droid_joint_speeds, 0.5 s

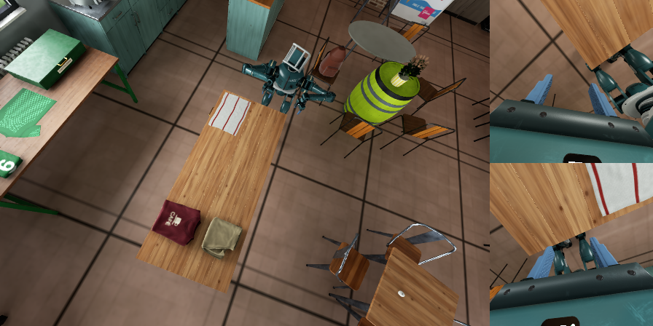R joints 113 43 -82 113 -65 104 -93, 365 -150 1050, 1 0 -100, -21 -98 -1, 69. L joints 126 48 -102 108 118 -98 7, 398 201 1051, 0 0 -100, -79 -62 0, 70. Torso joints 306. Base. Camera 1829 -105 2724, -37 1 -93, -35 93 15

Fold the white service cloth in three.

[0.00, 0.00, 0.00, 0.00, 0.00, 0.00, 0.00, 0.37, 0.00, 0.00, 0.00, 0.00, 0.00, 0.00, 0.00, 0.36, 0.000, 0.006, -0.042, 0.000]
